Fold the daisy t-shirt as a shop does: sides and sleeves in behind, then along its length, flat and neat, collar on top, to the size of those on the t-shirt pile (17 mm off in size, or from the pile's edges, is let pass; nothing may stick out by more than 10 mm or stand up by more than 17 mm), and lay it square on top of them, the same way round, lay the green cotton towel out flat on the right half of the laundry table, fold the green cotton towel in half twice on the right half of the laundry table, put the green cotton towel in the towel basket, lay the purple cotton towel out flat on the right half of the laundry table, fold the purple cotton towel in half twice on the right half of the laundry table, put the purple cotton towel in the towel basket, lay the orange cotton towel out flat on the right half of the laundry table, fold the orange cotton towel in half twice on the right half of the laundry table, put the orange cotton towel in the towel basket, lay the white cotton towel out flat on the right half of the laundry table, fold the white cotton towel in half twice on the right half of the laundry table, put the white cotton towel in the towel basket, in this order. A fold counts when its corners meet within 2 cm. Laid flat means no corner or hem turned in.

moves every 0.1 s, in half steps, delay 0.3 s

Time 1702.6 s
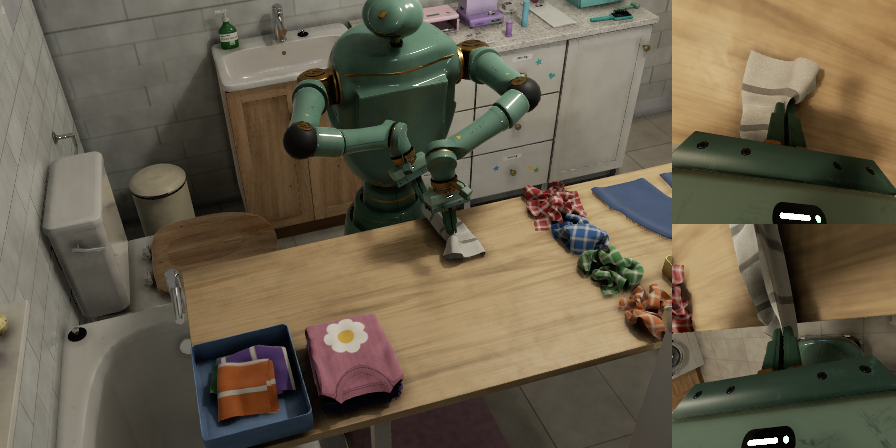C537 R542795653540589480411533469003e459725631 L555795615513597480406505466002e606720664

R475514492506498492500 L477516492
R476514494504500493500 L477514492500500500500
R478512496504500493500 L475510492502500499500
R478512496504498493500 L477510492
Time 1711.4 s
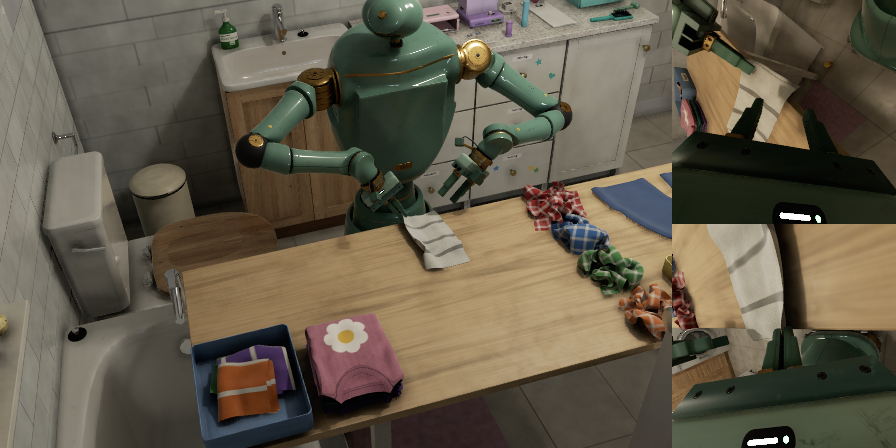C537 R526803648557582491420553472003e427736642 L558797659433569474559571538056e649770718

L497540497483496513500
L495530495488494510500
L495516497493496506500
hold
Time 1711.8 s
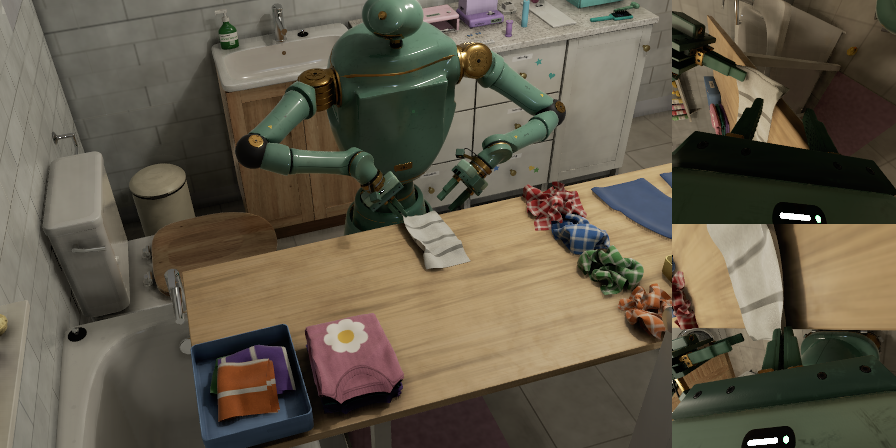C537 R526803648557582491420553472003e427736642 L557806661427557462553582520056e648775732

hold
hold
L495500497
L488498495
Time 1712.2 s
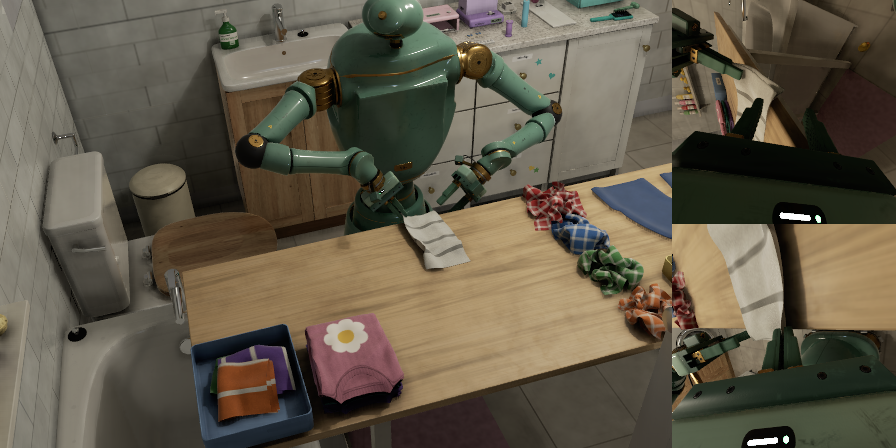C537 R526803648557582491420553472003e427736642 L556809660426553458550585518056e647778736

L483498492
L479496491
L477498492
L479500493
L479498493502500501500
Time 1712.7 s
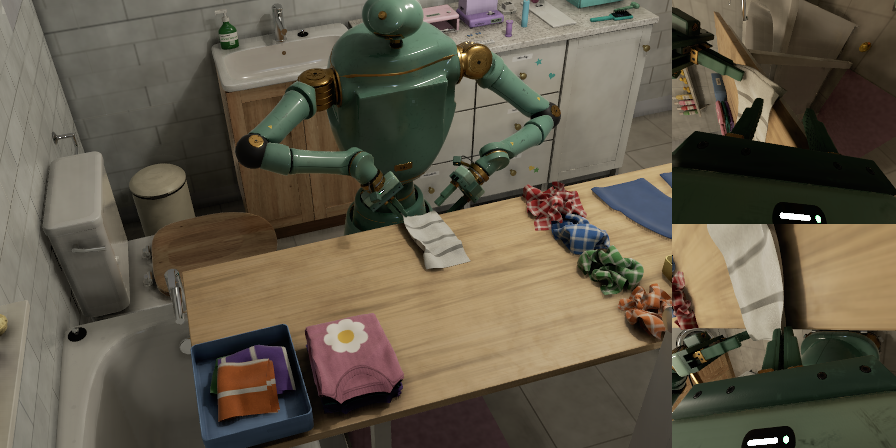C537 R526803648557582491420553472003e427736642 L554809659426553458550585518056e645779734

L479498491
L477498492
L477500492
L482500495
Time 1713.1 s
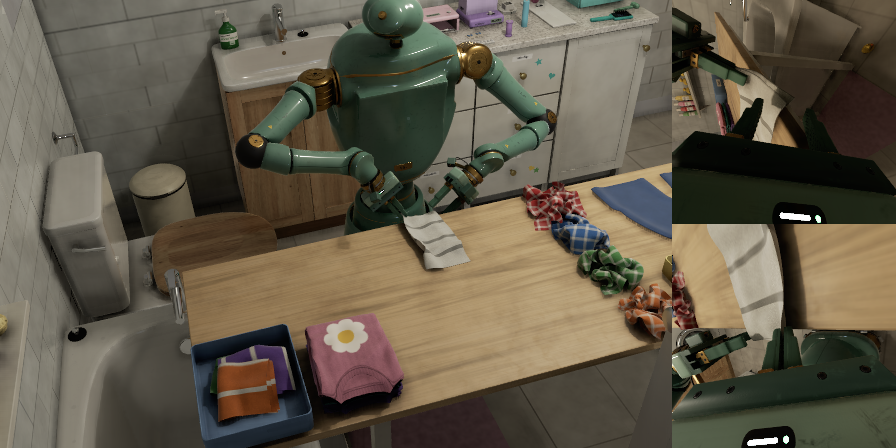C537 R526803648557582491420553472003e427736642 L550808657426553459550585518056e642783731

L489500497
L496500499
hold
hold
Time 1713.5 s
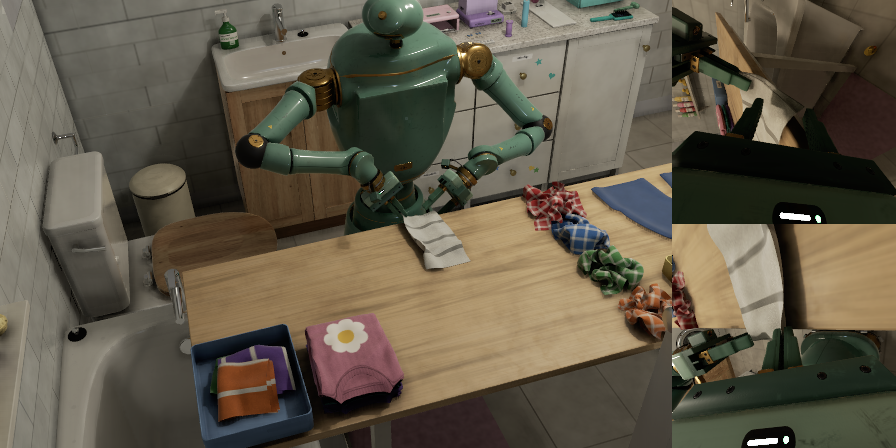C537 R526803648557582491420553472003e427736642 L545808656425553459550585519056e638786728

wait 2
L500496500500500500495
L501492502
L502492501500500500495
L502492499
L500494500500500500495
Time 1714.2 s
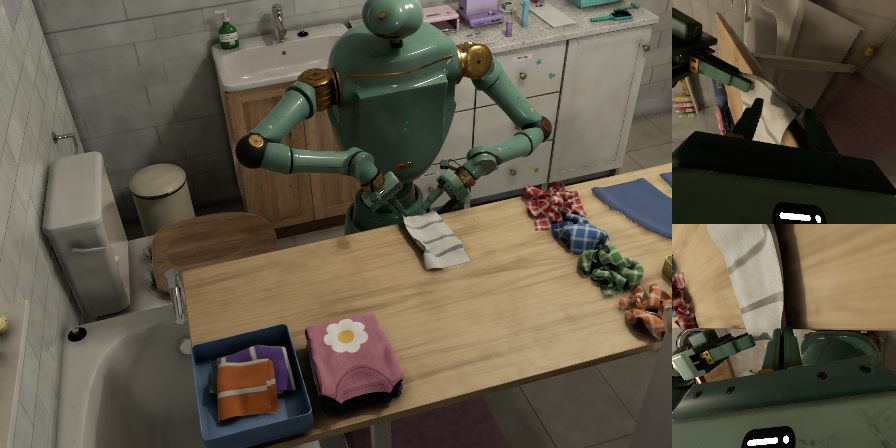C537 R526803648557582491420553472003e427736642 L545808655426553459550585519052e638786728

hold
L500500500498500501495
L500500500
L500500500500500500495
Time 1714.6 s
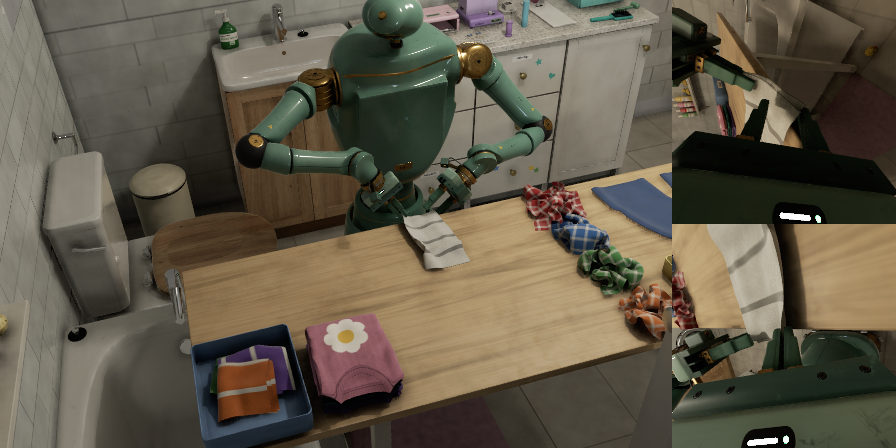C537 R526803648557582491420553472003e427736642 L545807655426553459550585519042e638786727

hold
L500500500500500500495
hold
L501498502500500500495
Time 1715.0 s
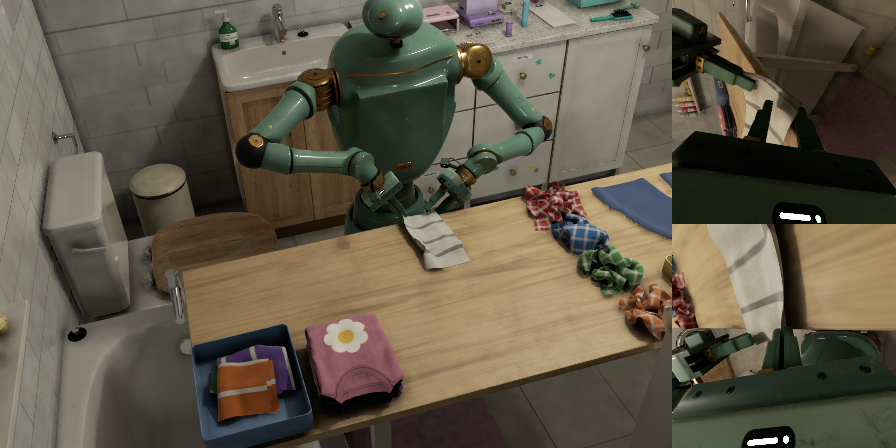C537 R526803648557582491420553472003e427736642 L545807655425552459549585519032e638786728

hold
L498498501500500500495
L498500501
L500500500500500500495
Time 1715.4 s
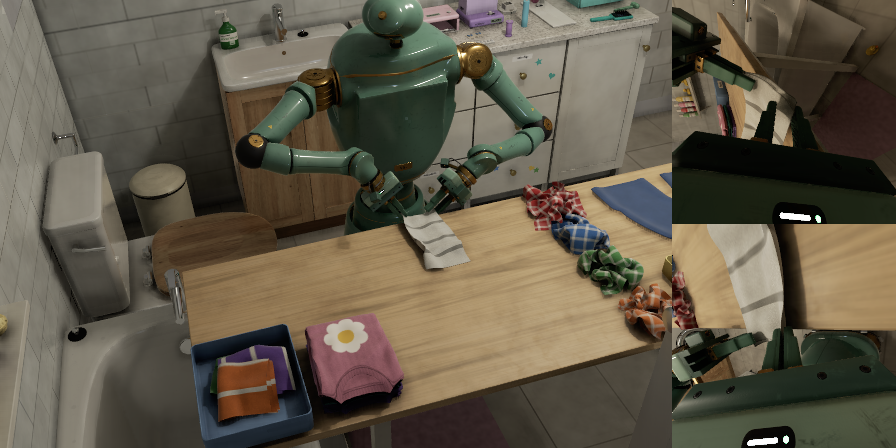C537 R526803648557582491420553472003e427736642 L545807655425552459549585519022e638786728

hold
L501498502500500500497
hold
L500500500500500500497
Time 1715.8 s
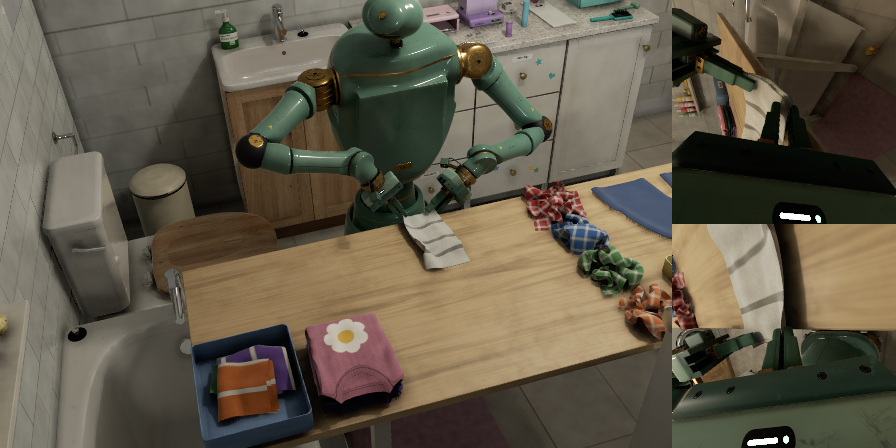C537 R526803648557582491420553472003e427736642 L545807655425552459549585519012e638786728

L500500500
hold
hold
L500502500499500498497
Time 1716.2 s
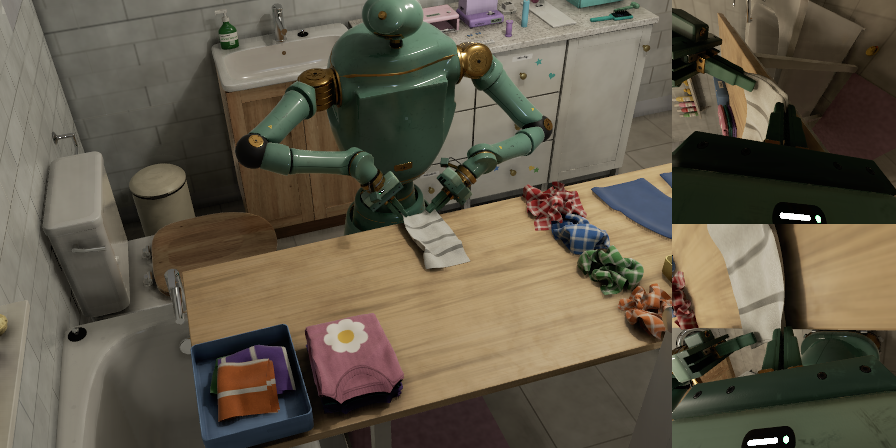C537 R526803648557582491420553472003e427736642 L545807655425552459549585519004e638786728

hold
hold
L502506501502500499505
hold
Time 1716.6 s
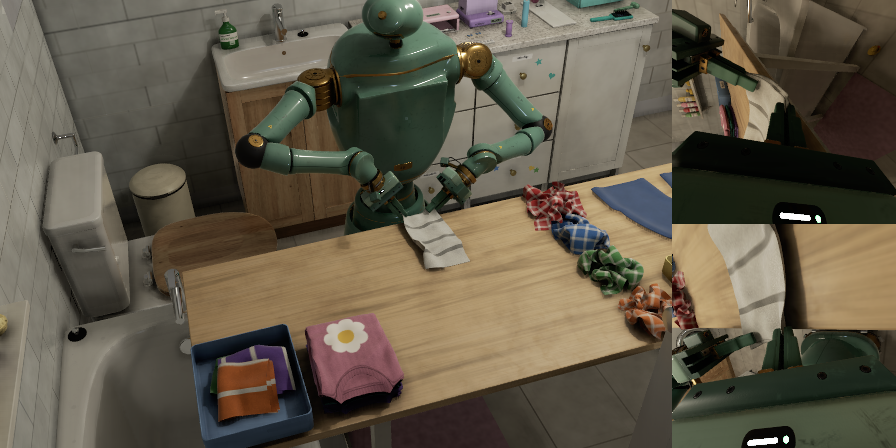C537 R526803648557582491420553472003e427736642 L544806655425552458549585518003e638786728

hold
R500496500505504496500 L501500498506498500500
R499494498511508495500 L503494495512494505500
R501490496517512493500 L504488493515490510500
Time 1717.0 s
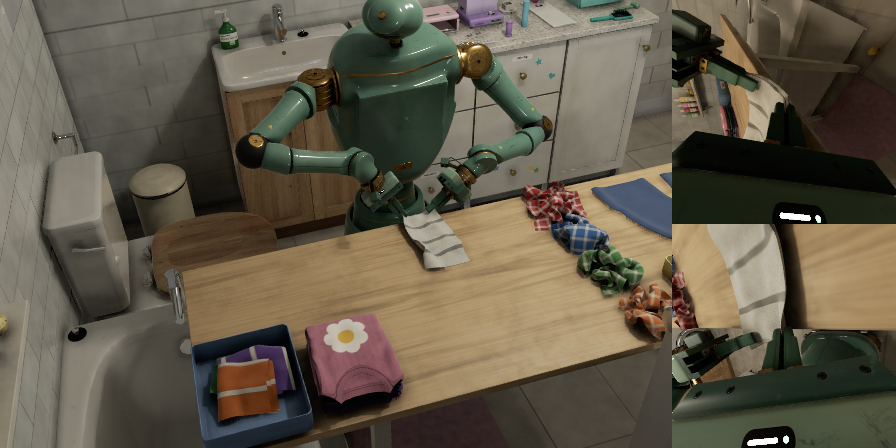C537 R526803648557582491420553472003e427736642 L545806655425551459549586518003e638786728

R500484494522516490500 L504482493518488514500e498502499
R502482491524520489500 L504478491519488515500
R501482489522520490500 L503476489519488515500
R503482487522518490500 L504476486519490515500
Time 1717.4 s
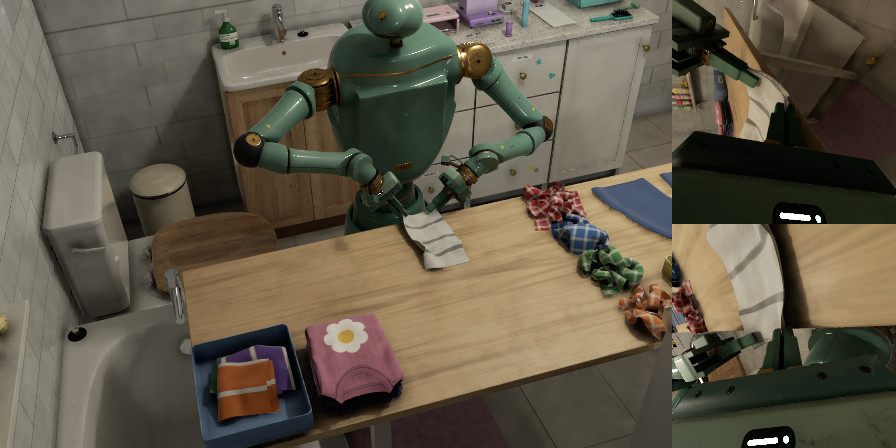C537 R527802647560580494421558483003e426736643 L545804654424551459543586528003e638785727

R504480486524518489500 L504476484519490515500
R504480486522518490500 L504474484519488515500
R504478486522518490500 L504474484519488517500
R502478485524518489500e491488507 L506472484519488517500
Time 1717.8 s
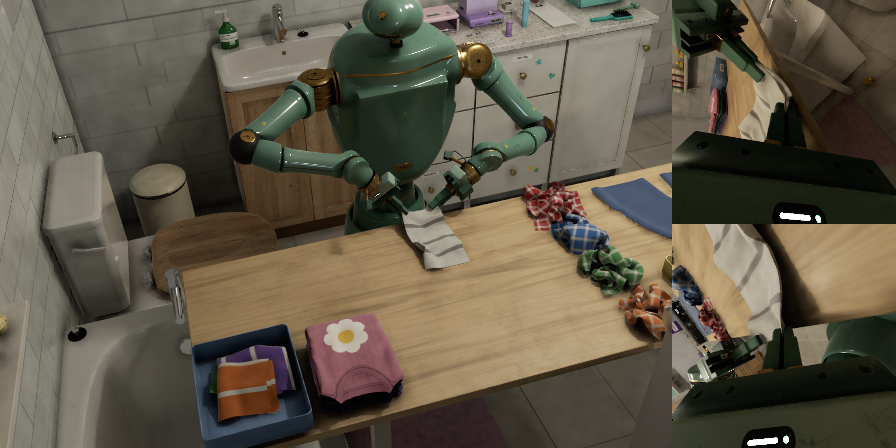C537 R527798645566575499425566505003e422735645 L546800651422548460530585543003e639785725

R501478483524518489500 L507470481519488515500
R503476482525516491500 L507472481519490517500
R503476482527514492500 L507474481520494519500
R505474480526512491500 L509472479520494519500
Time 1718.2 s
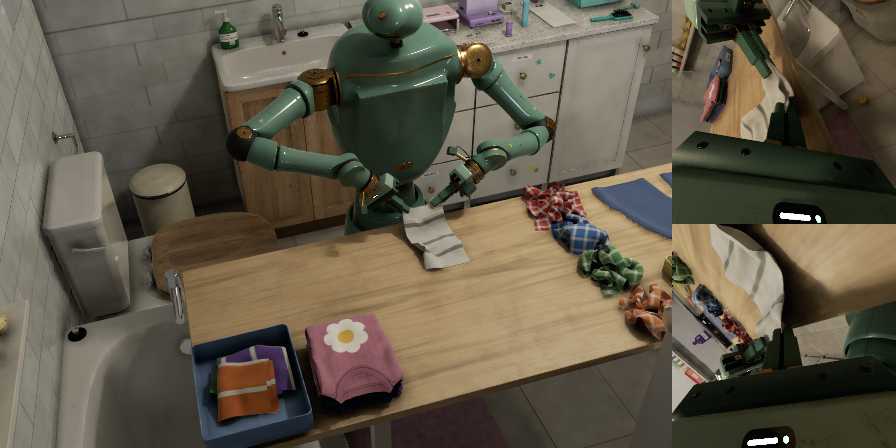C537 R528794641572570502432569527003e420733647 L547794648420544460515580557003e639784723

R504472478526512491500 L508470477522494519500
R504472478526512491500 L506470476521494517500
R506470478526512491500 L506472476521494517500
R506470476526514491500 L508474477522494519500
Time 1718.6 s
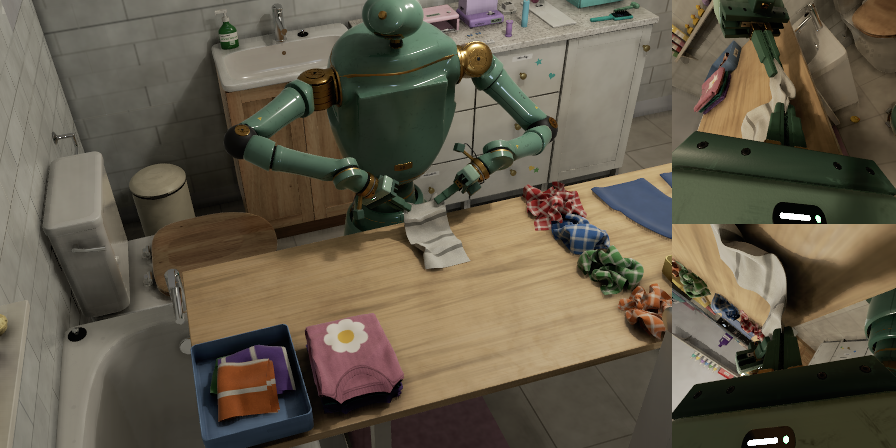C537 R529788637577564508441566546003e419732647 L548788643416539462502572570003e640782719

R504470476526514491500 L510472476520494519500
R503470474528512490500 L509472475520496519500
R503468472528512490500 L509472473522496519500
R507468473526512491500 L509472473521494517500
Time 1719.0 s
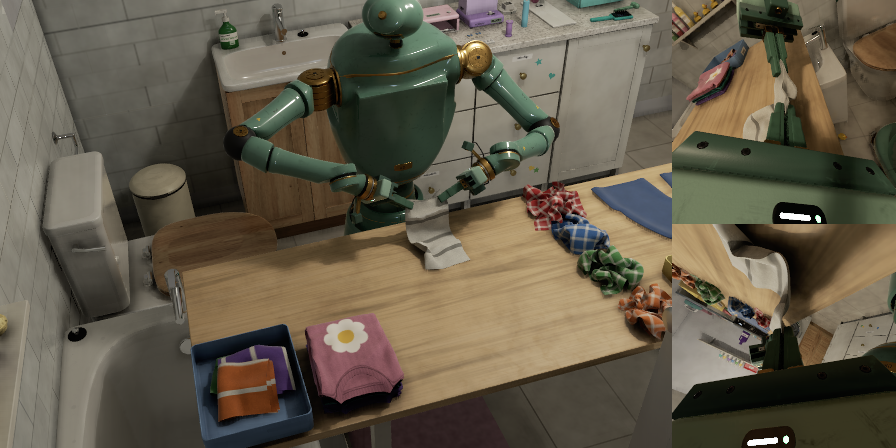C537 R530782632582556512450559564003e419733648 L550782638413533464490559580003e640780715

R509468475525512493500 L509468473519494515500
R509468473523510494500 L510466470518498514500
R508466469521506494500e510512493 L510466468518500512500
R507466467521506494500e512518492 L507464467518500512500
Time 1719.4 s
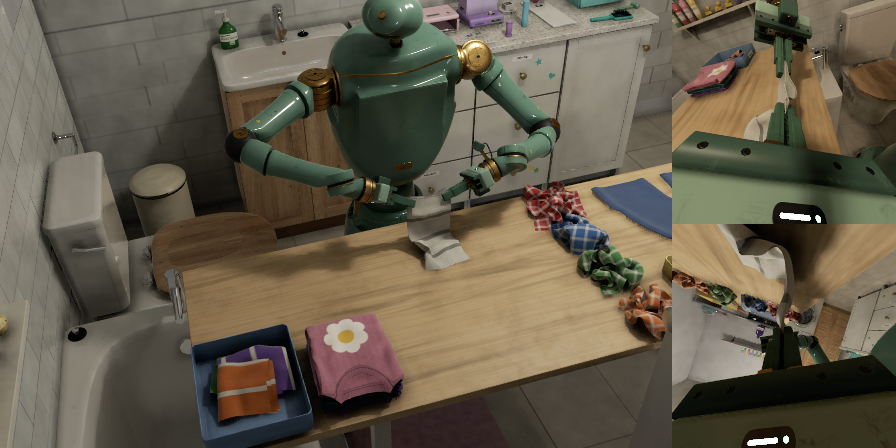C537 R531775626587547515460547579003e419735648 L551776632410527466480543588003e639778711

R507466467521506494500e512516492 L507462467516500512500
R508464469521506494500e514516492 L507462467515502510500
R508466469521506494500e516516491 L507464467515502510500
R508466471521506494500e518516491 L507466467518500512500
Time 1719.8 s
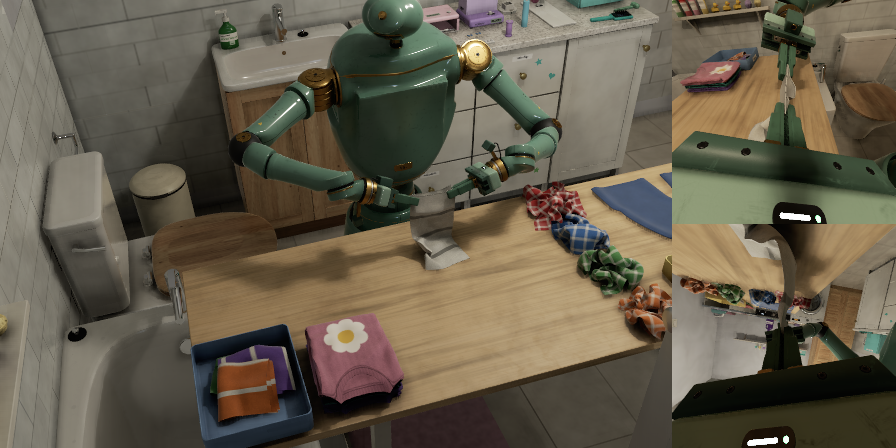C537 R533768619589541518467535588003e422737646 L553769625408523469476529593003e638775704

R508464471521506494500e518516491 L509466466518500512500
R508466471521506494500e518514491 L509466466515502510500
R508468471517506495500e520512490 L509466466513502509500
R509468473513506496500e520510490 L511466466508502506500
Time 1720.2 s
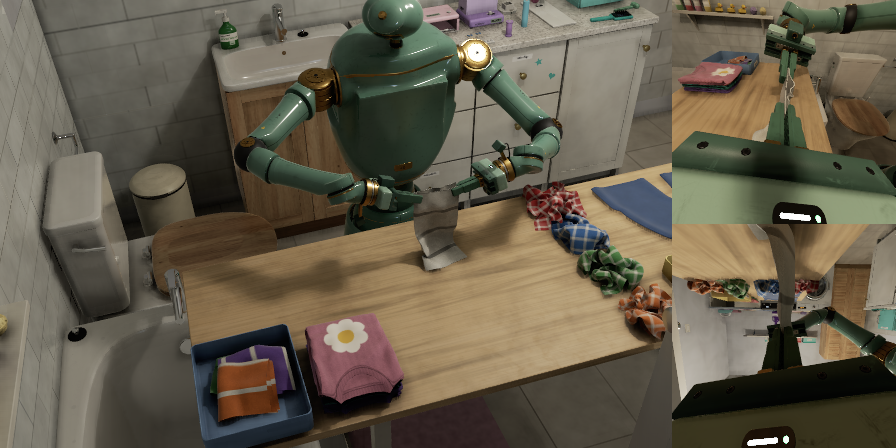C537 R534761612592534520471522593003e425740644 L555761617406519473475515596003e636771697

R509466475510504499500e520508490 L512466468505502505500
R509466473510504499500e523506487 L512464468505502503500
R508466469510504499500e524506489 L512462468505502503500
R508464469510504497500e528506488 L510464468505504503500
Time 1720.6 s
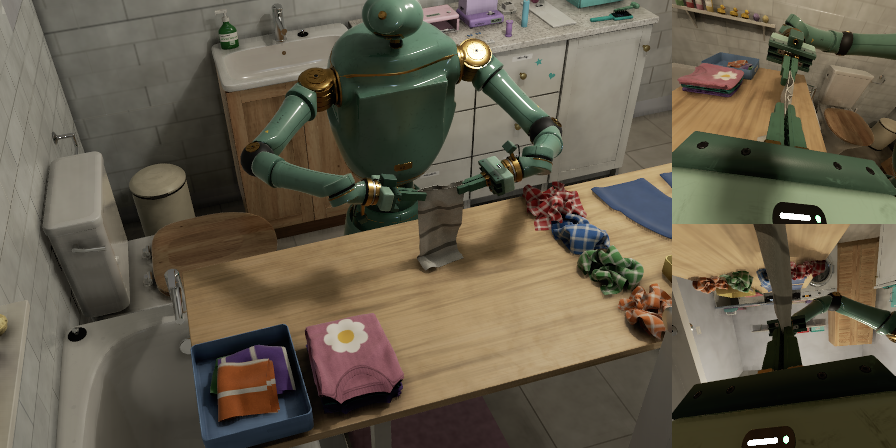C537 R536754606594529520476511596003e429743642 L557754610404516476477506597003e633766689

R506466471510504497500e526504489 L510468470505504503500
R506472478508504500500e522500490 L508474477505502503500
R504478484506504500500e515500494 L506482484503500503500
R500486494 L502490493
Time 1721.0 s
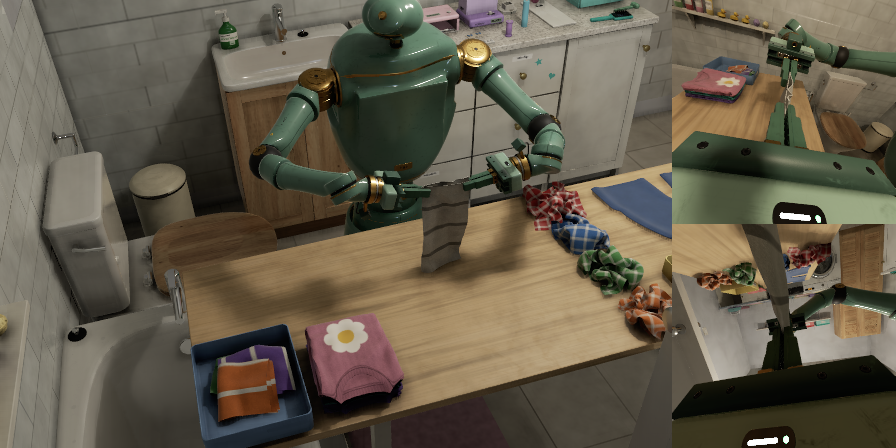C537 R538747599594526520478504597003e435744639 L559747603403515480480501598003e630760682

hold
R498498501
hold
hold
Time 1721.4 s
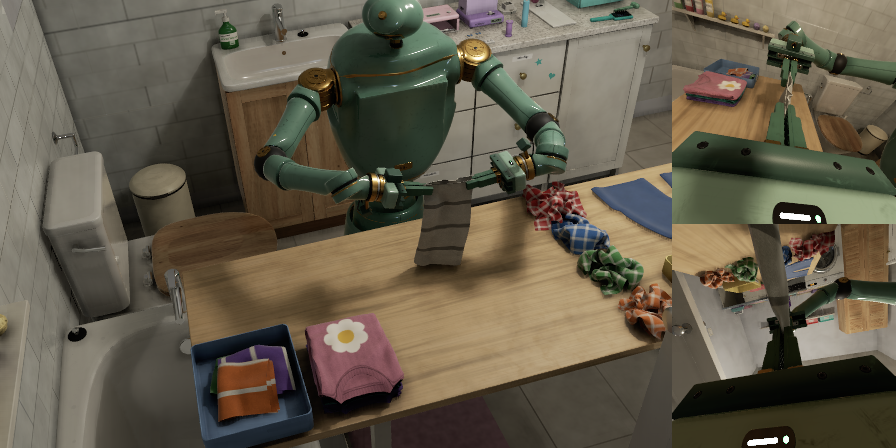C537 R539743596595525519480500598003e439744637 L560744599403513480480499598003e627756679

hold
hold
hold
hold
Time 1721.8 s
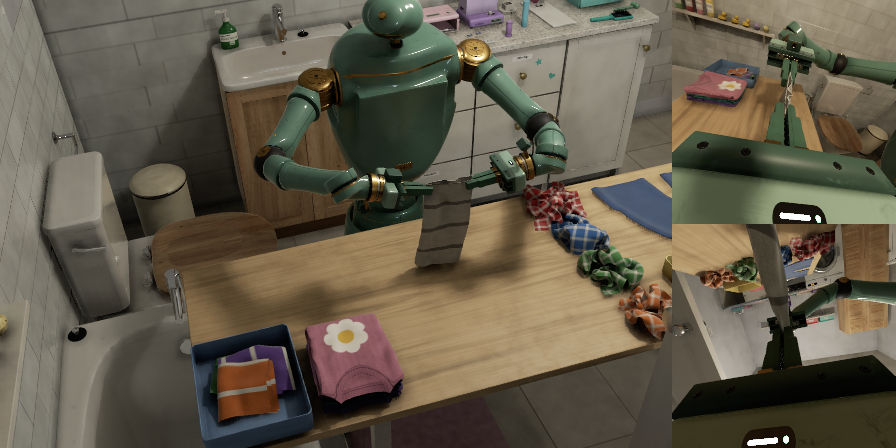C537 R539743596595525519480500598003e439744637 L560744599403513480480499598003e627756679

hold
hold
hold
hold
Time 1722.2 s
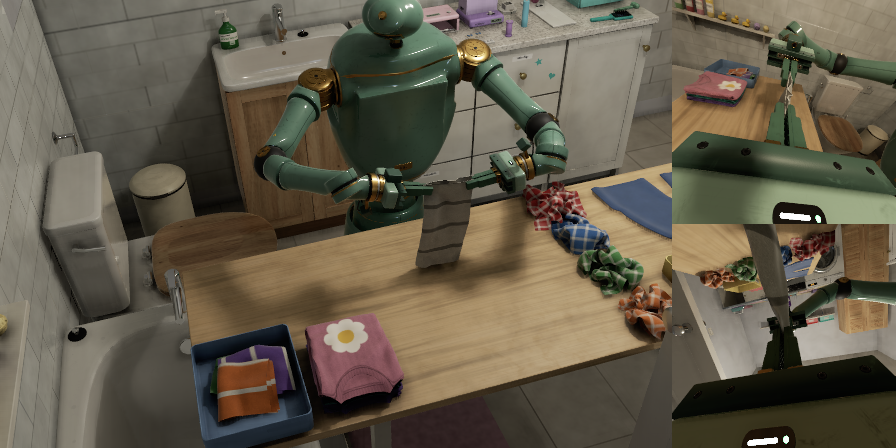C537 R539743596595525519480500598003e439744637 L560744599403513480480499598003e627756679

hold
hold
hold
hold
